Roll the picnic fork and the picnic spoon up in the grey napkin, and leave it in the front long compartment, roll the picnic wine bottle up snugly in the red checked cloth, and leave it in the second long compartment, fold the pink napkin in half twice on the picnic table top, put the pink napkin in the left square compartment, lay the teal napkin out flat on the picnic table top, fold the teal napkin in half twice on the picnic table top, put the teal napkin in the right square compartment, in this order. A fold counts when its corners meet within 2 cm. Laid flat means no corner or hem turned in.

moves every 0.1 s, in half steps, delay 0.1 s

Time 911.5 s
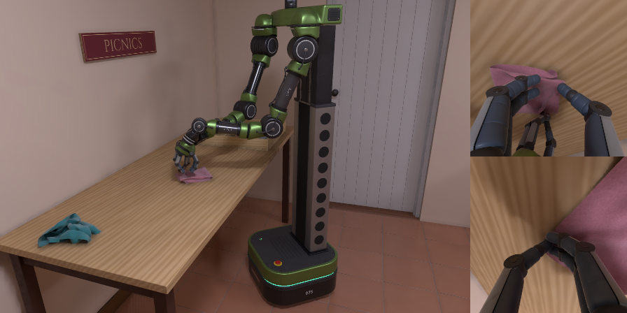C520 R422668693474596510589528465000t500499645i512504646m488504647e513604741 L438658658497599510407500463026t500522645i512479646m488479646e542607664

R492476510498484498500t500477501i500513500m500513500
R492470512498478496500t500479500i500520500m500518500
R494470514498474496500t500479501i500519501m500519501
R498472514498472496500
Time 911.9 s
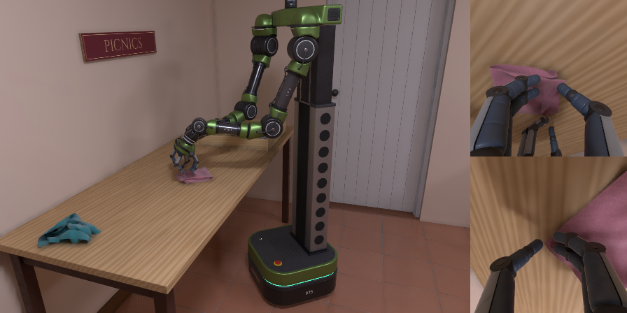C520 R421664695476597507593525475026t500478645i512521646m488520646e514605745 L438658658497599510407500463026t500522645i512479646m488479646e542607664

R504476512500472498500
R508478512500472500500
R514480510500472500500
R518482510500472500500
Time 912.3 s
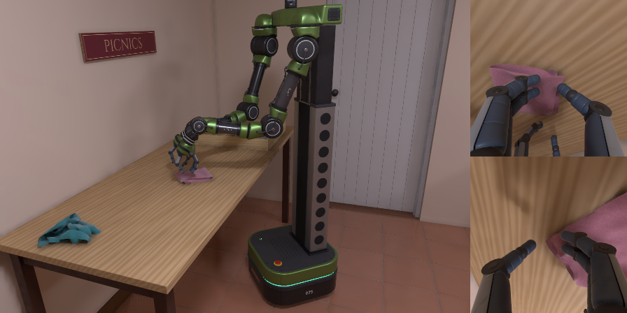C520 R422661696476597503596524490039t500471646i512527647m488527647e518608750 L438658658497599510407500463026t500522645i512479646m488479646e542607664

R524482508500472500500
R528484510500472500500
R534488510498472500500
R538492508498474500500
